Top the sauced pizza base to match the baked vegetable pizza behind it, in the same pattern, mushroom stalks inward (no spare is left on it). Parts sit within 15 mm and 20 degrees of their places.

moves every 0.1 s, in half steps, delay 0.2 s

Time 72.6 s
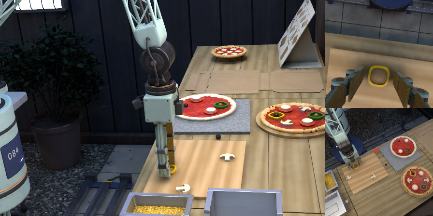C522 R488681582500600500519500598073e452484591

hold
R500500500500500500481
hold
hold
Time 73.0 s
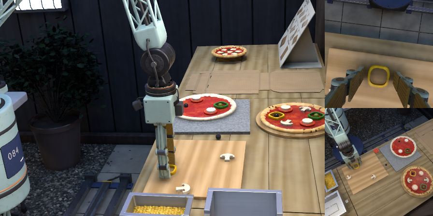C522 R488682583500600500519500598073e453485591

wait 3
R500500500500500500497
R500500500500500500497
R500500500500500500497
R500500500500500500497
R500500500500500500497
R500498500500500500497
R499492498500500500497
R500480500500500500497
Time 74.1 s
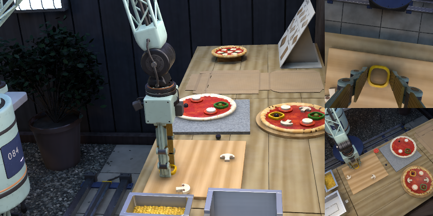C522 R488682583500600500519500598056e453485591

R503468503500500500497
R505458513500496500497
R506452528500492500497
R507450548500488500500
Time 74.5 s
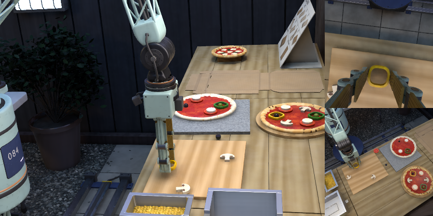C522 R488677583500600500519500598056e450482592

R511454570500486500500
R511462588501484502500
R513470598503482501500
R513478604503480501500
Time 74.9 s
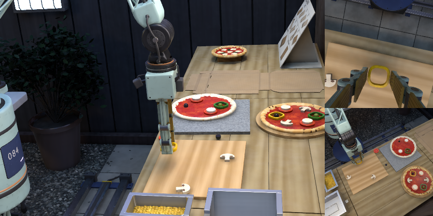C522 R490666595501600499510501600056e444474600

R513484604504480500500
R513490604504482500500
R517492603504482500500
R522494605504482500500
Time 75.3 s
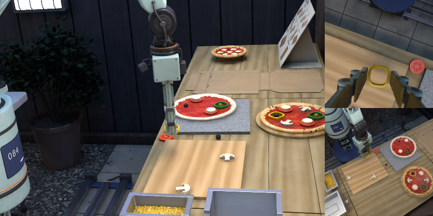C522 R493662617500600499496501600056e442471616

R523494607504482500500
R521496607504482499500
R520496610504482499500
R518500611504482499500
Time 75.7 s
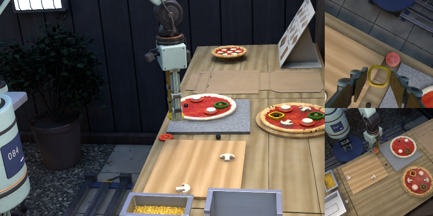C522 R497660639500600499482501598056e442472631

R518506611504480500500
R515510608504480500500
R510508607504482500500
R508506608504482499500
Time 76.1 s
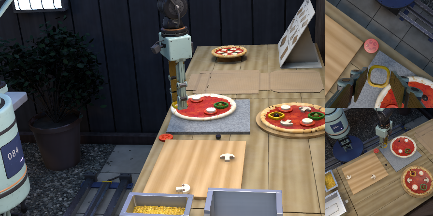C522 R501660663500600499468501595056e442474646

R513512610504482499500
R518518606504482499500
R520520599504484500500
R518524583506486498500
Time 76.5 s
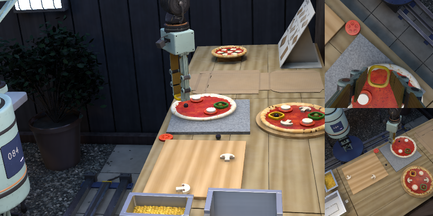C522 R503662686500600499456501590056e443479661

R514534565506486498500
R508540544504488499500
R505542524504492499500
R503536509504494499500
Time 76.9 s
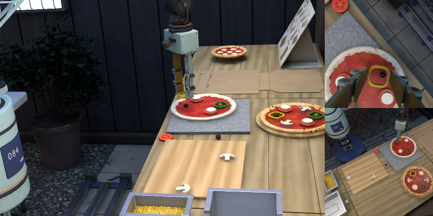C522 R507668702499600499446500584056e445487672

R503524501
R502518499502498499500
R500524500
R501526502
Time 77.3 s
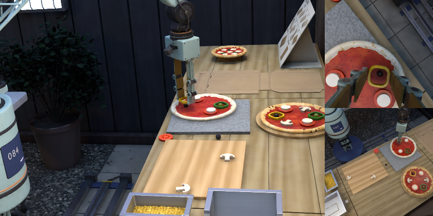C522 R507674704500600500443500582056e448492675

R501522502
R501514502499500498497
hold
hold
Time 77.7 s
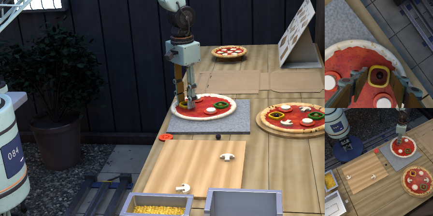C522 R507680705500600501443499582056e451495676

R499498498500500500497
hold
R500500500
hold
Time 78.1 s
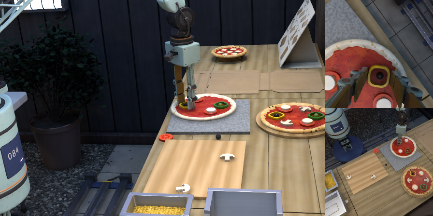C522 R507680705500600500443500582056e451496677

hold
hold
R500500500500500500514
R500500500500500500506
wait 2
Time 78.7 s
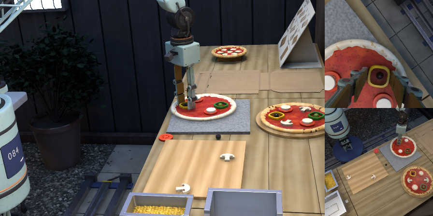C522 R507680705500600500443500582056e451496677

hold
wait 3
R500496500
R500490500
R500480500
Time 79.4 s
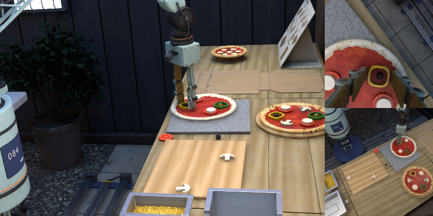C522 R507680705500600500443500582063e451496677

R499472498
R498462494500496500500
R500456487500494500500
R497452469501490502500
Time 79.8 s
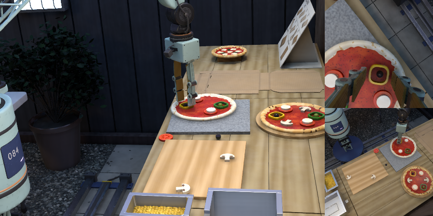C522 R507675705500600500442500582063e449493676

R494450451501488502500
R493458430500486500500
R495468417498484501500
R495478406499484503500
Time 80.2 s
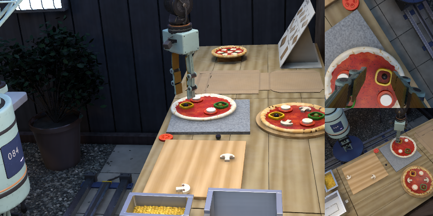C522 R506665697501600501436500577063e445485670

R495480401499482503500
R497486401498482501500
R496490399496482501500
R498494396496482501500
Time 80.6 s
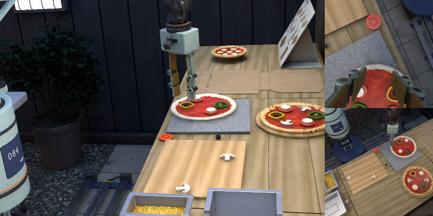C522 R505660676501600502426499568063e443478656

R496498393496482501500
R496500393498482501500
R495502395498484501500
R496502397496484501500
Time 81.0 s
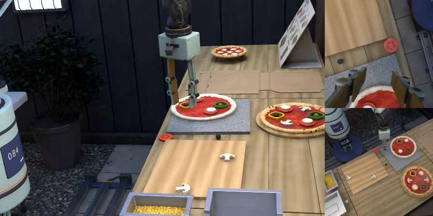C522 R504659654500600502418499557063e443474642

R495502395496482501500
R498502396496482500500
R499502400496482500500
R497504401496482500500
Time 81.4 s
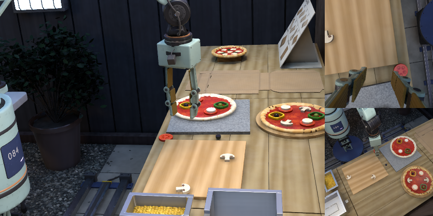C522 R503659632500600502411499546063e444473628

R496506397496482501500
R495510395496482501500
R496514393496482500500
R494514393496484500500
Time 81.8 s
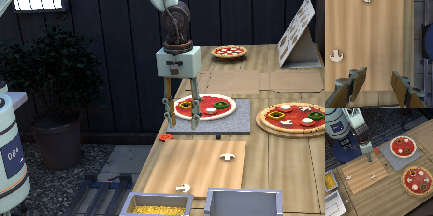C522 R503660613500600502406499534063e444473614

R492510394497484499500
R494512393497482499500
R496516393496482500500
R497518401496484500500
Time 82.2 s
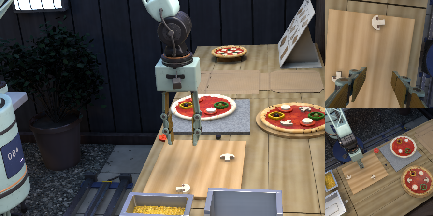C522 R501662587500600502402499520063e444475599

R495518408496484500500
R493522417496484500500
R494526426496488500500
R495528440496490500500
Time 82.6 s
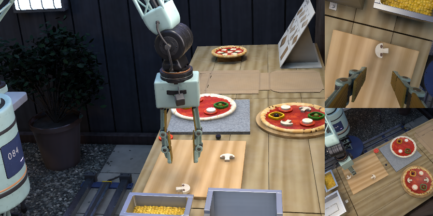C522 R500666566500600502400500507063e445479584

R496530455496490500500
R498530473496492500500
R499528485
R498522494498498501500
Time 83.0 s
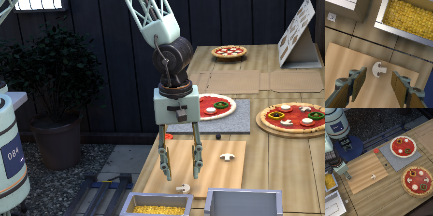C522 R499672554500600501400500499063e446483575

R498514501
R500506500497498499500
hold
hold
